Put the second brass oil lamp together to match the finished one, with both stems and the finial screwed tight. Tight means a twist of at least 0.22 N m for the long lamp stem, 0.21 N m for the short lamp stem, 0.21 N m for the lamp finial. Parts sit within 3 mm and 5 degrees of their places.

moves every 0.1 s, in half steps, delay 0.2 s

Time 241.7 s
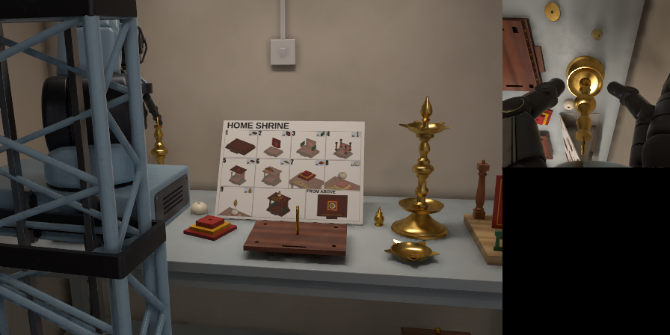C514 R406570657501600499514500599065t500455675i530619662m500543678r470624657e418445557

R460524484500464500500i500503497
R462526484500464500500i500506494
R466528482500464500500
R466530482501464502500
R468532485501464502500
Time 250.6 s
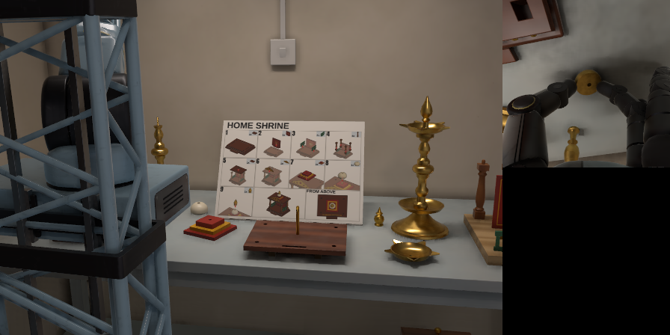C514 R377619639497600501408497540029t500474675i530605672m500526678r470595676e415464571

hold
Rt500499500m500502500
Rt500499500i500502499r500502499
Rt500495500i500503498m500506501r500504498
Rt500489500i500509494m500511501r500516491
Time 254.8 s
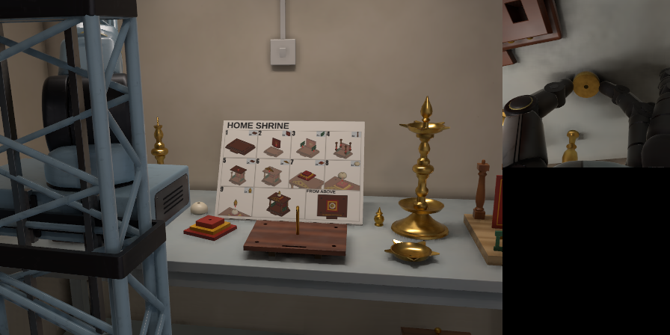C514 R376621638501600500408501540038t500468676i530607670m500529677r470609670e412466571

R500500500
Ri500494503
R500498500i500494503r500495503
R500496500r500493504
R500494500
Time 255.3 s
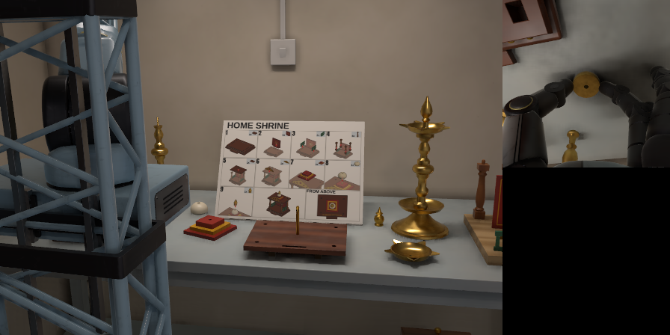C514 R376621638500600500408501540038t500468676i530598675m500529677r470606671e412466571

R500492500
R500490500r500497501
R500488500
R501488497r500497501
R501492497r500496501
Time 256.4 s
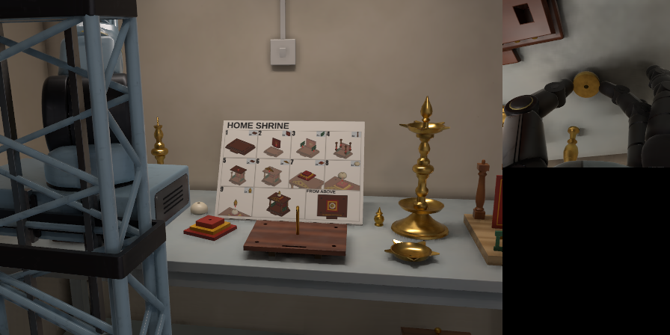C514 R376618638500600500408500540038t500469676i530595676m500529677r470594676e413463570

R500488500
R500490500
R502488499
R502486499
R500488500
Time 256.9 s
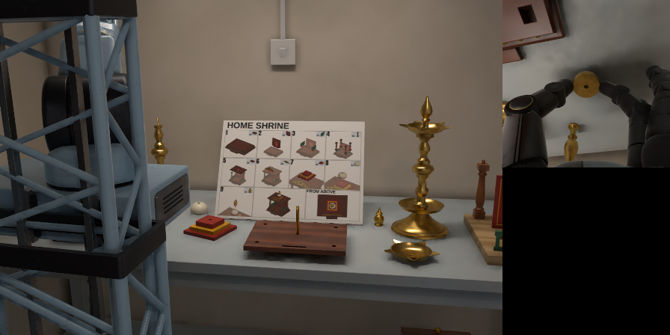C514 R376615638500600500408500540038t500469676i530595676m500529677r470594676e413462569

R500492500
R500494500
R499494498
hold
hold
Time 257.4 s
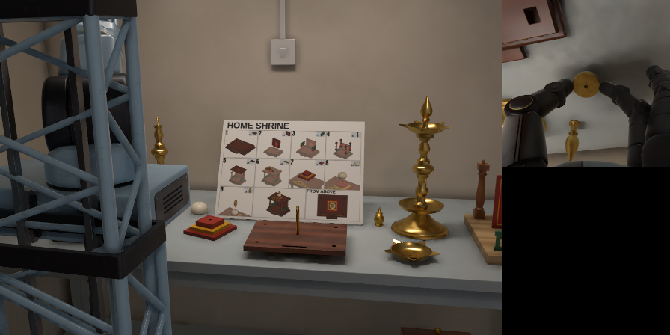C514 R376614638500600500408500540038t500469676i530595676m500529677r470594676e413461568

hold
R503478501500502500500
R504456500500506500500
R505432497500510500500
R509422495500512500500
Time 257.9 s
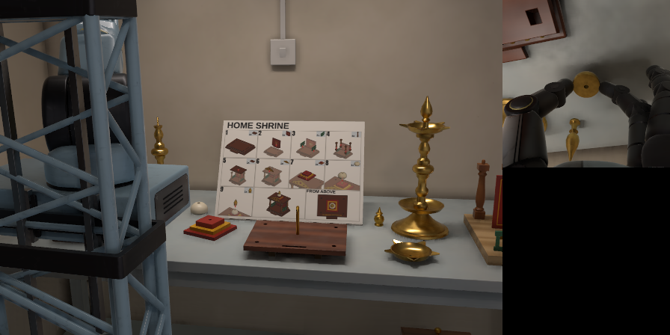C514 R376609638500600500409500541038t500469676i530595676m500529677r470594676e414458567

R511416503500512500500
R514416506500512500500
R518416509500514500500
R520416508497516499500
R521418510497514499500
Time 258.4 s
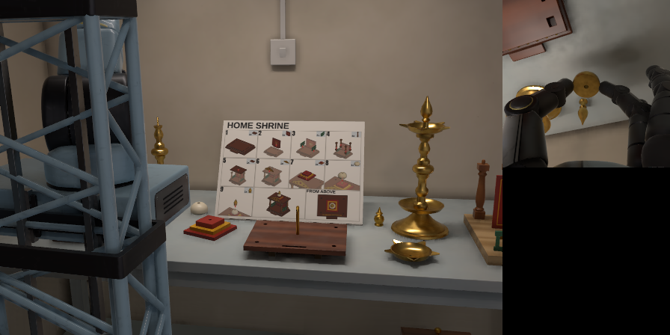C514 R379589639500600501414500551038t500469676i530595676m500529677r470594676e417446558

R523420510500514500500
R528418510500514500500
R534416509500514500500
R539420509500514500500
R542424507497516499500
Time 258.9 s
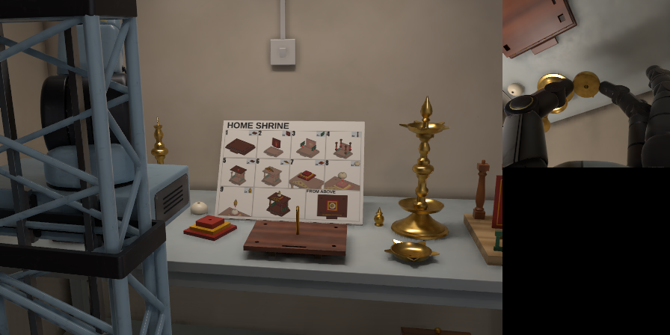C514 R386567641500600501422500562038t500469676i530595676m500529677r470594676e422437550

R545424508497516499500
R547428512500516500500
R553434515500518500500
R558442517500520500500
R566454520499522498500
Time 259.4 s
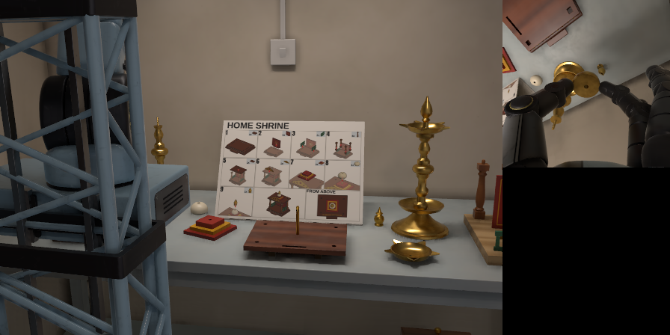C514 R398549644500600500432500573038t500469676i530595676m500529677r470594676e427431544

R575462520500524500500
R577472519500526500500
R576476521500524500500
R571480520500522500500
R565486516500520500500
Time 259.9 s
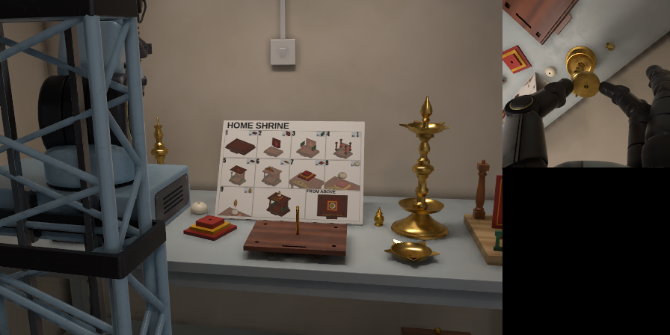C514 R416539650500600500449500586038t500469676i530595676m500529677r470594676e432430543

R553492511499516498500
R539496509499510498500
R521500505
R508498503500502500500
hold
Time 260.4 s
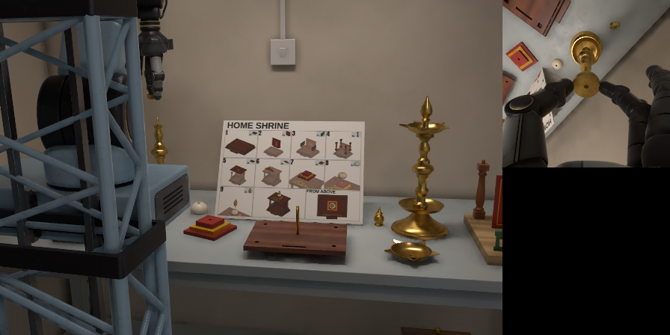C514 R428538653500600500460500591038t500469676i530595676m500529677r470594676e436431544

hold
R499516498
R499534498
R498546501
R498546501e491512514
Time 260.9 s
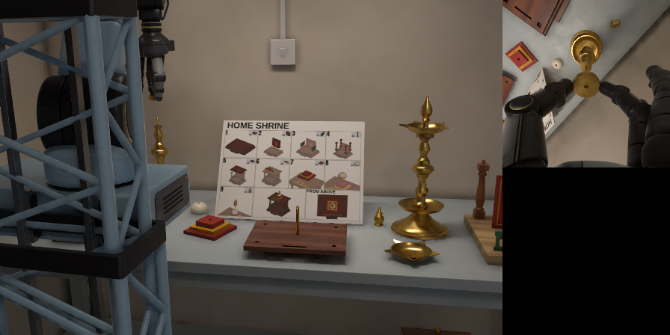C514 R428541653500600500460500592038t500469676i530595676m500529677r470595676e436432545

R500542500
R500536500
R500522500
hold
hold
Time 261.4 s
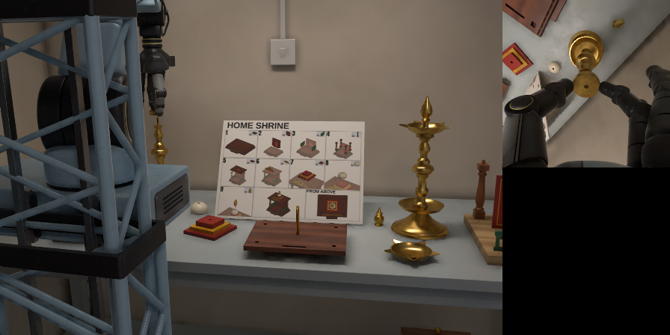C514 R428551653500600500460501592038t500469676i530595676m500529677r470595676e435434548

hold
R502500499
R504500498
hold
hold
hold
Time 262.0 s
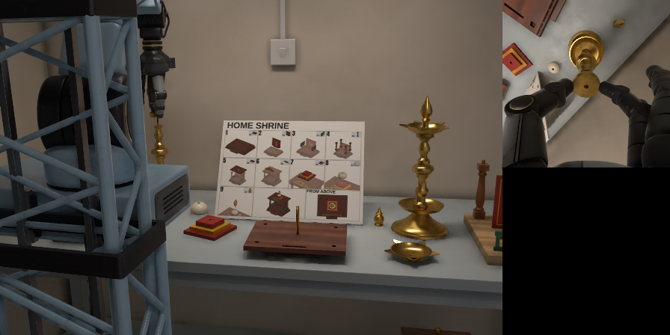C514 R428551653500600500460500592038t500469676i530595676m500529677r470595676e435434548

R502500499
R502502499
R502504499
R502504499
R500504500
R500504500
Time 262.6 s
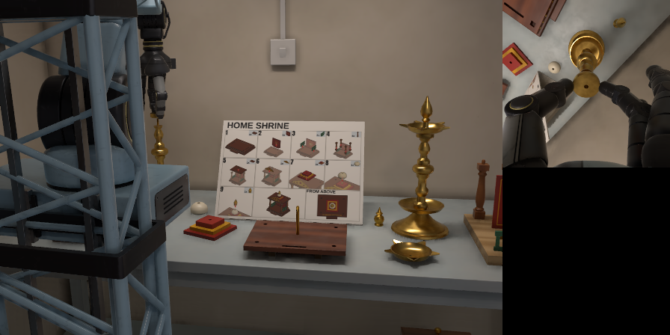C514 R428552653500600500460500592038t500469676i530595676m500529677r470595676e435435548

hold
hold
R500498500
hold
hold
R500502500
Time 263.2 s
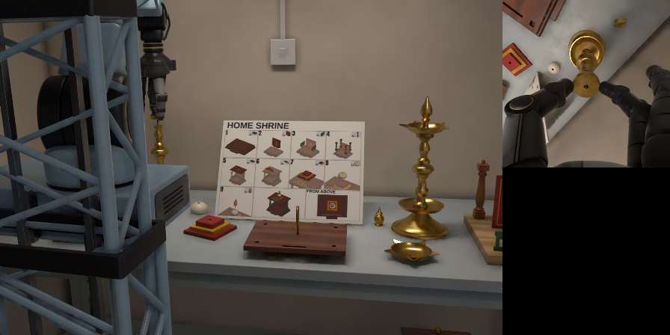C514 R428553653500600500460500592038t500469676i530595676m500529677r470595676e435435549

R498506501
R498510501
R500510500
R500512500
R500512500
R500512500
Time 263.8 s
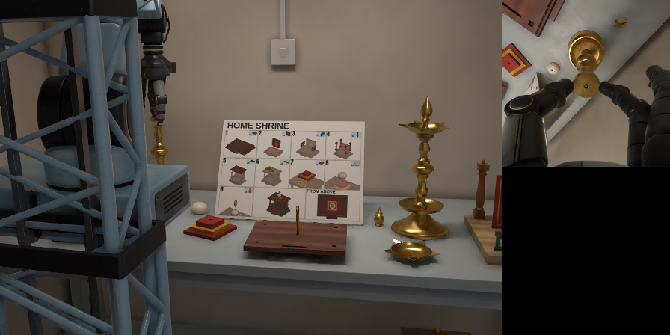C514 R428555653500600500460500592037t500469676i530595676m500529677r470595676e435436550

R500508500
R500508500
R500506500
R500504500
R502504499
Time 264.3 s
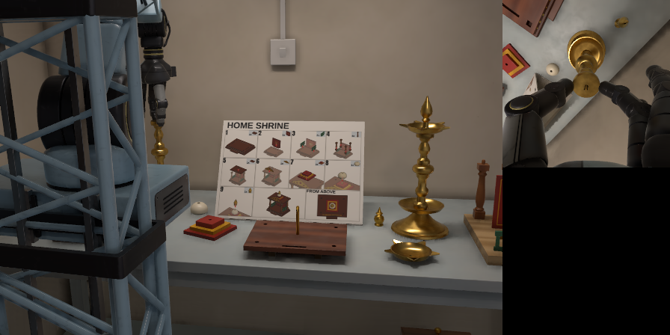C514 R428558653500600500460501592037t500469676i530595676m500529677r470595676e435437551

hold
hold
R500504500t500511497i500499500m500489497
Rt500501502m500494500r500499501
Rt500479507i500498501m500517506r500498501
Rt500453505i500497502m500539506r500497502
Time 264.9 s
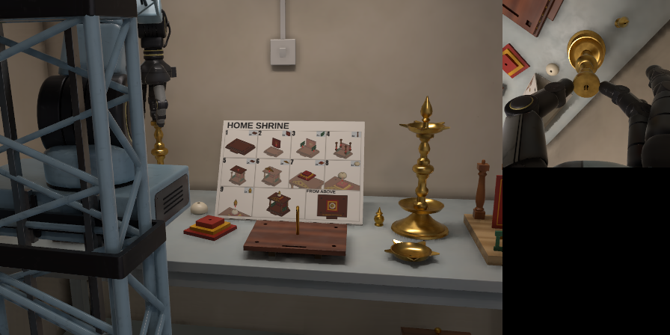C514 R428558653500600500460501592038t500469676i530594676m500530678r470595676e435437551

Rt500444498m500551501r500497502
Rt500458494m500535497
Rt500479494m500523494
Rt500489496i500499500m500513496r500499500
hold
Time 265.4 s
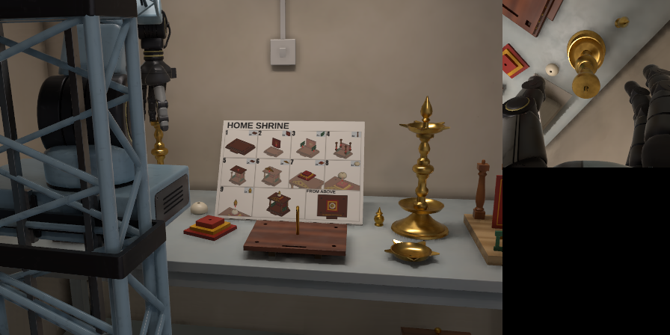C514 R428559653500600500460500592142t500414679i530591678m500580682r470591678e435437551

R501496497t500499499i500498500m500501499r500498500
R501476497t500505500i500495500m500496500r500495500
R501452493
R510436479t500503499i500496499m500497499r500496499
R523438461t500499500i500501500m500501500r500501500
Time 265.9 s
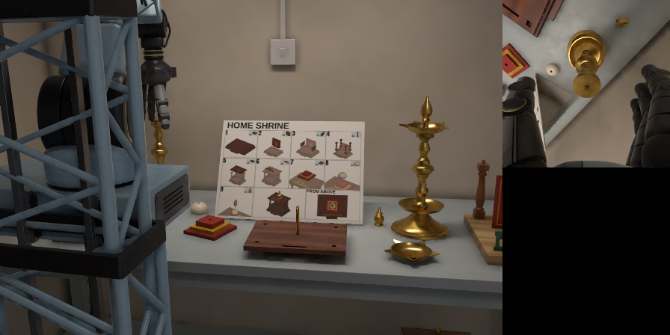C514 R428556653500600500460500592152t500411677i530586679m500586679r470586679e435435549

R539456440t500505502i500498501m500498501r500498501
R550478422t500500499i500499500m500501500r500499500
R556492417t500504501i500497501m500497501r500496501
R561496417t500507502i500496501m500496501r500495501
R562498416t500510503i500494501m500494501r500494501
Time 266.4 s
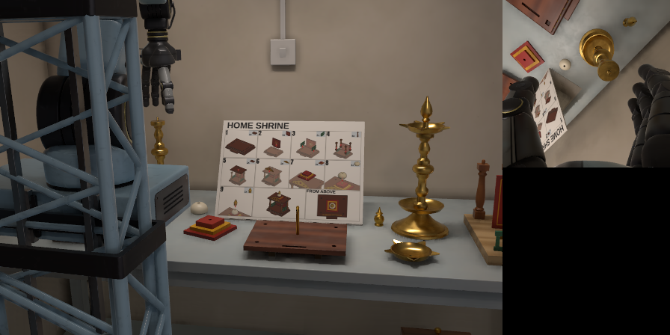C514 R437545639500600500460500592147t500415677i530583679m500585679r470583679e439423534

R562498416i500495501
R564502420t500494498i500504499m500504499r500504499
R569506424t500491496m500505498
R571512425
R574514426i500502499
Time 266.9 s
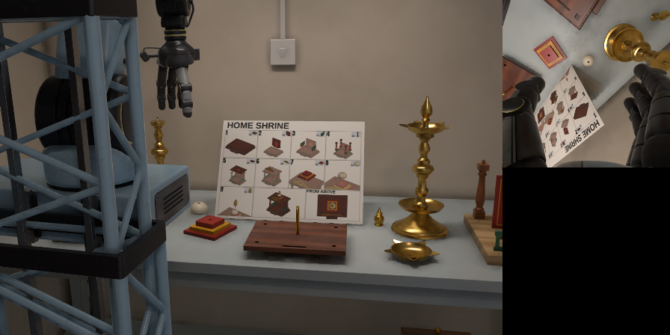C514 R453545618500600500460500592139t500419679i530581679m500582679r470580679e444415518

R574518426r500501499
R575522427500498500500t500499500
R574526430
R575526432r500501500
R580528436
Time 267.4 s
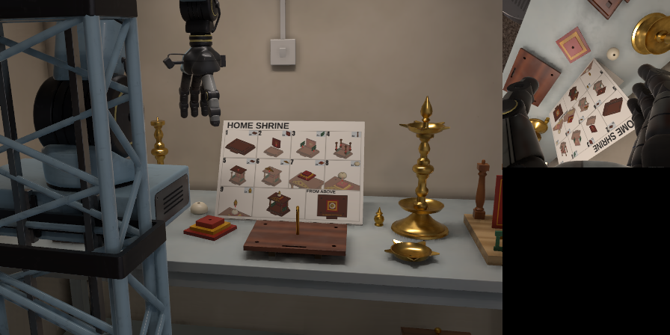C514 R473550599500600501459499591148t500413676i530584678m500584678r470583678e449411508

R582530437
R581528443497498499500
R577526444
R580526445
R584526445
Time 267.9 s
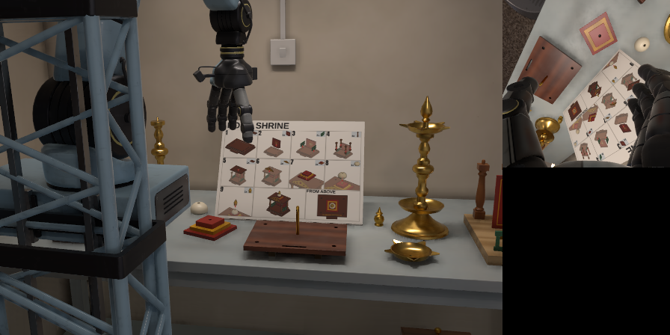C514 R493557583500600500458500591148t500413676i530584678m500584678r470584678e456411505

R590526451
R591528458
R590530460
R590528460
R589528459
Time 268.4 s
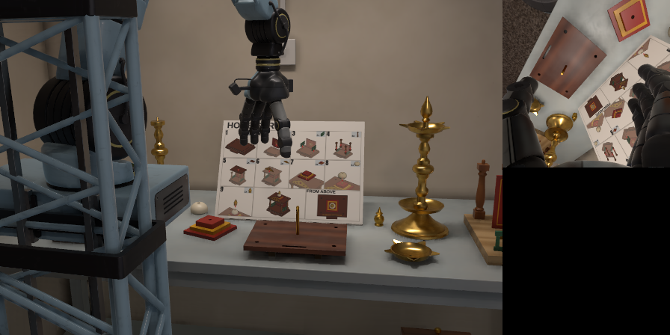C514 R516564570499600500458500591148t500413676i530584678m500584678r470584678e466414507

R591530458
R592532459
R592532464
R590530465
R587532464e554528508
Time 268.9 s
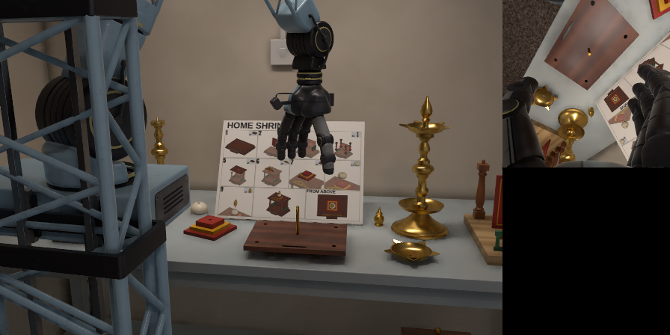C514 R539572560499600499458500591148t500413676i530584678m500584678r470584678e480420510

R587534464
R587538464
R587542468
R585546472501498497500
R580552477
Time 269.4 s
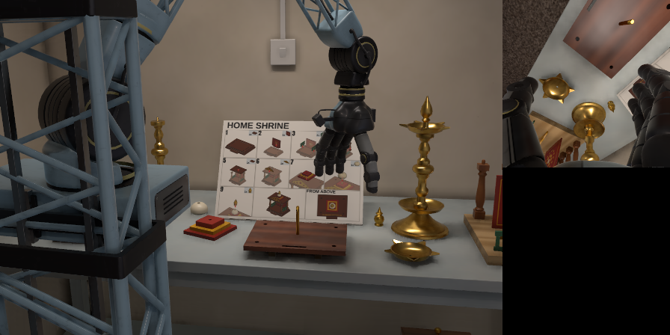C514 R562581551499600499458500591148t500413676i530584678m500584678r470584678e497429511

R576560477
R574568478
R572572478
R561572482e559560510
R549568486
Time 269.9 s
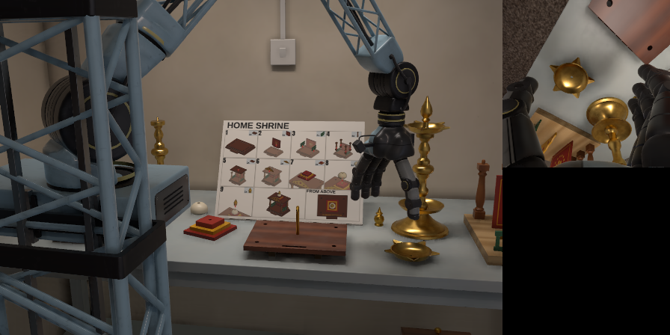C514 R583596545500600500457500590148t500413676i530584678m500584678r470584678e515443512

R536554491
R525538492
R512518496
hold
hold
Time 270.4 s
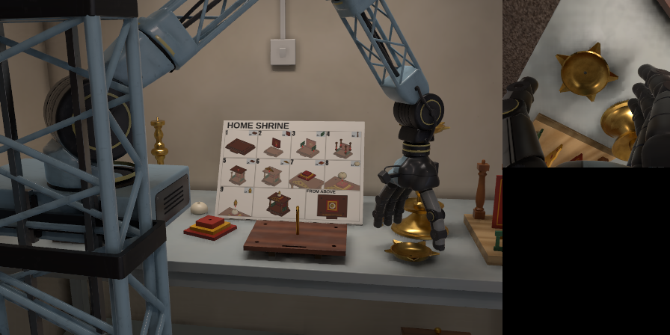C514 R594611542500600500457500590148t500413676i530584678m500584678r470584678e524454514

R500498500
hold
R499504498
R497512495
R495520494
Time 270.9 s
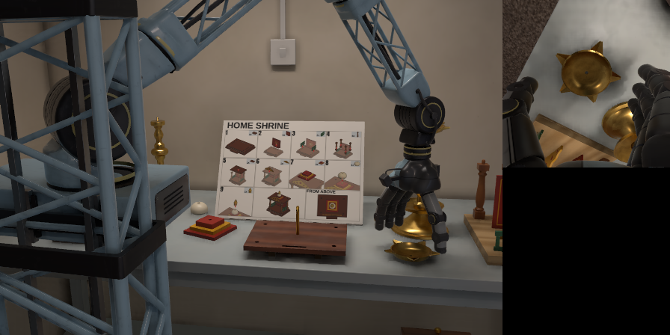C514 R594611542501600500457500590148t500413676i530584678m500584678r470584678e524454514

R494522497
R495524498
R497524499
R499524498
R501522497
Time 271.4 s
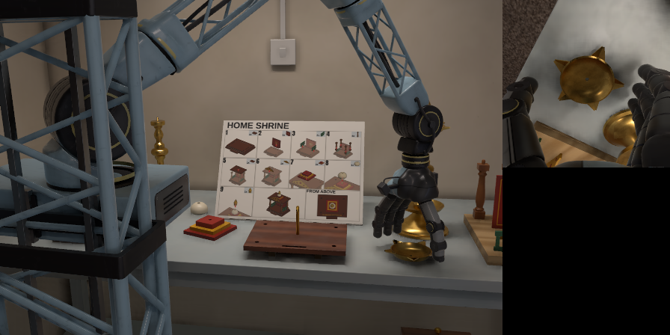C514 R593617541500600500457500590148t500413676i530584678m500584678r470584678e526457514

R501516497
R501510497
R500504500
hold
hold
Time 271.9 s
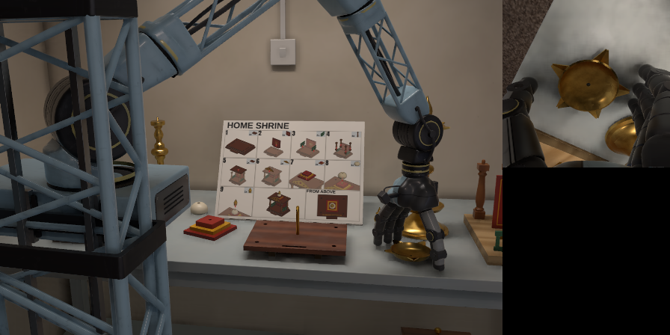C514 R593620540501600500457500590148t500413676i530584678m500584678r470584678e528459515

R503504501
R504506503
R504504503
hold
hold
hold
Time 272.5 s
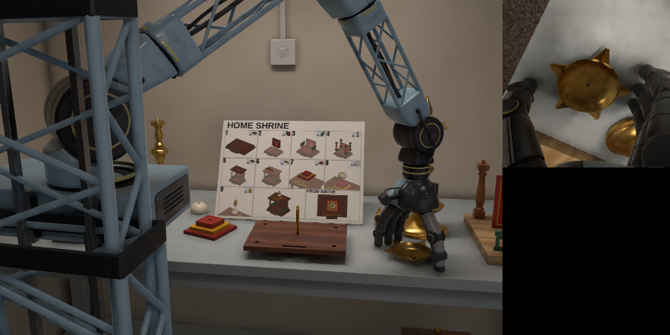C514 R593621541500600500457500590148t500413676i530584678m500584678r470584678e529460515

Rt500498499i500498500r500497500
Rt500508503i500491503r500491503
Rt500513504i500491502r500491502
Rt500513504i500491502r500491502
Rt500513504i500491502r500491502
Rt500513503i500491502r500491502
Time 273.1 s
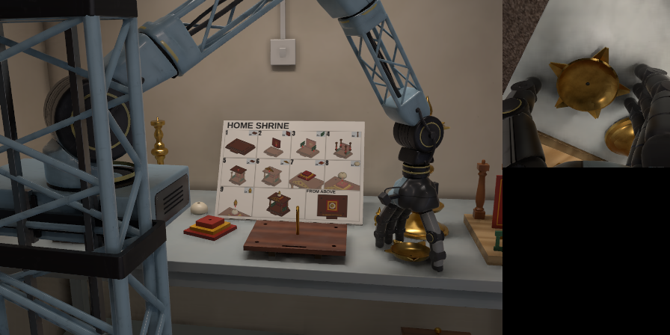C514 R593621541501600500457500590139t500422679i530577680m500584678r470575680e529460515

Rt500514503i500491502r500491502
Rt500514503i500491502r500491502
Rt500514502i500491501r500491501
Rt500514502i500491501r500491501
Ri500491501r500491501
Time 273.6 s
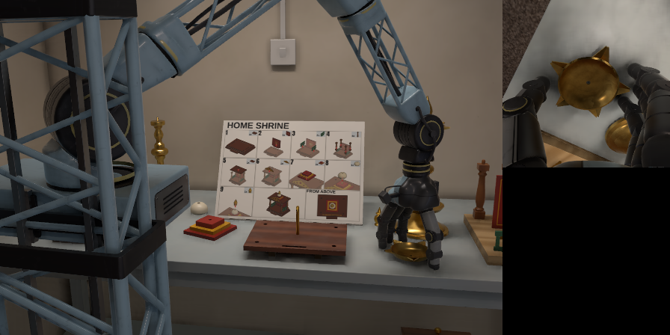C514 R594620541501600500457501590128t500433682i530567682m500584678r470565682e528459515

R498508501501500502500
hold
hold
hold
hold
hold
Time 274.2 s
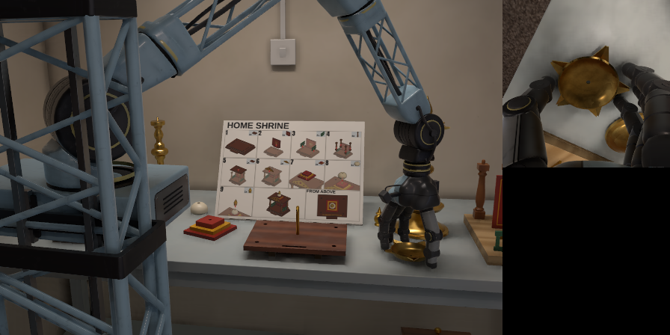C514 R594620541501600500457500590122t500439683i530561683m500584678r470560683e528459515

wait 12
R497506499
R497502499
R498500501t500504500i500497500
R498498501t500502500i500497500r500496500
hold
Rt500500499
hold
hold
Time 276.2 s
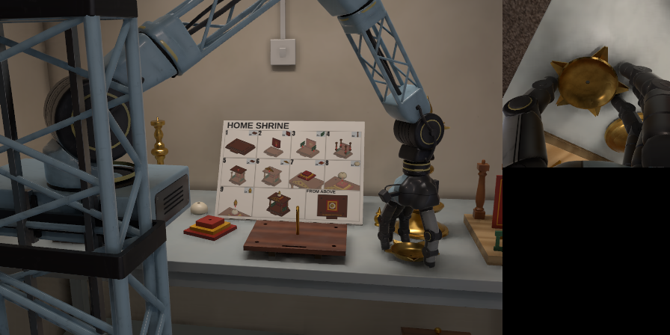C514 R593620541500600500457500590118t500443683i530557683m500584678r470555683e528459515

Rt500499500
hold
Rt500496498i500502499r500501499
Rt500501499i500491500r500491500
Rt500502499
Rt500505499i500491500r500491500
Rt500505500i500491500r500491500
Rt500505499i500491499r500491499
Rt500505499i500491499r500491499
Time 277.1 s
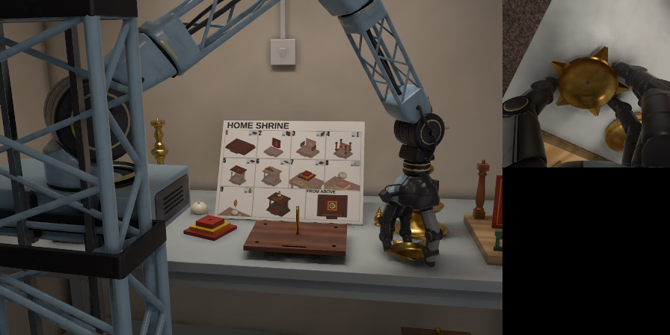C514 R593620541500600500457500590117t500444681i530548683m500584678r470547683e528459515

Rt500507499i500491499r500491499
Rt500510499i500491499r500491499
Rt500513499
Rt500515499
Rt500515499
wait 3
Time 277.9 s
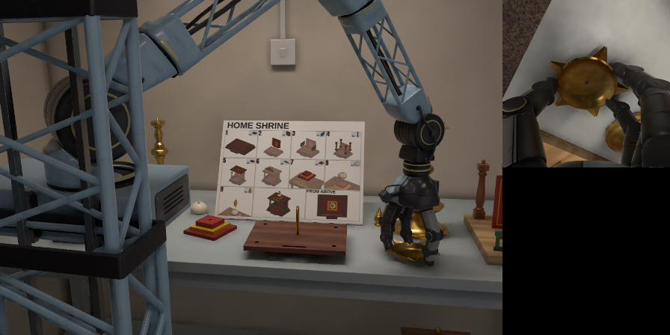C514 R593620541500600500457500590115t500446680i530545682m500584678r470544683e528459515

R498496501
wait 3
R500496500
R500494500
R500490500
R500488500
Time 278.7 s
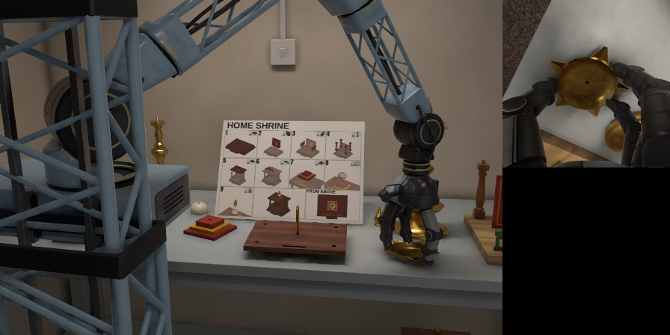C514 R593619541500600500457500590115t500446680i530545682m500584678r470544683e528459515

R499486498
R501484497
R502484499
R500488500
R498494501
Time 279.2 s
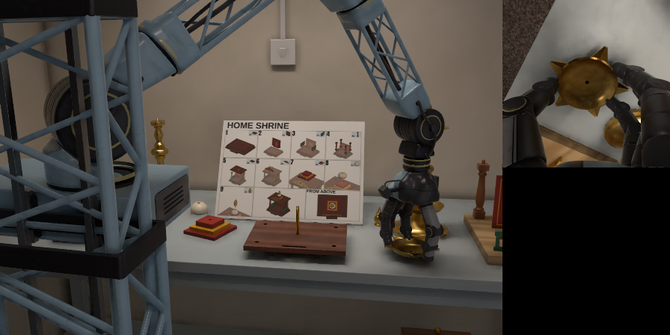C514 R593616541500600500457500590115t500446680i530545682m500584678r470544683e527456514

hold
R500498500
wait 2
R492476502
R484452504500498500500
R473426505500494500500
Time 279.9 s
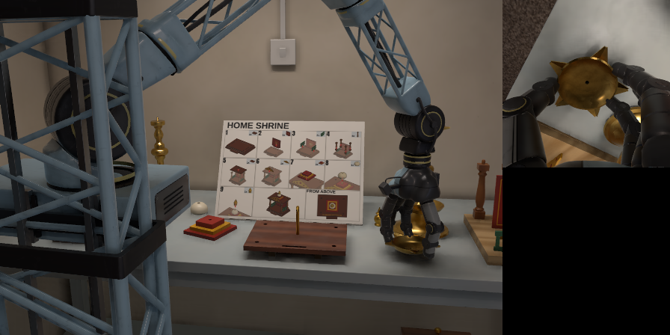C514 R593615541500600500457500590115t500446680i530545682m500584678r470544683e526455513

R464414505500494500500e446438492
R459410508500492500500
R450416512500492500500
R440426515498492501500
R432432517498490501500
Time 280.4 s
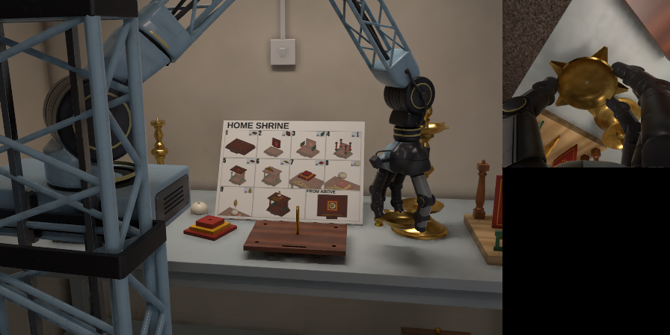C514 R585596542501600500452500588115t500446680i530545682m500584678r470544683e512439510

R424438523499490503500
R422444527499490503500
R420452532499490503500
R417456536500490500500
R414458538500492500500
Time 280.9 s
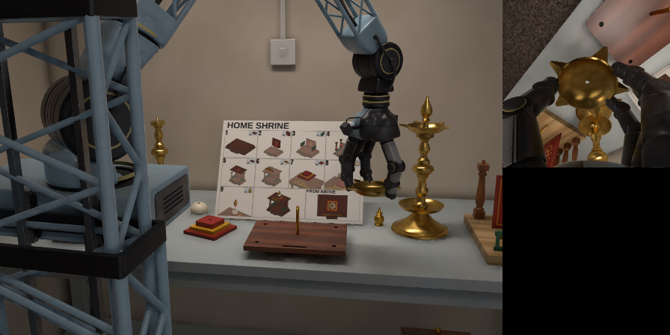C514 R567580548500600500445500584115t500446679i530545682m500584678r470544683e496426507

R412460539500492500500
R412462539499492503500
R414462538499490503500
R416464537499490503500
R414468538500490500500
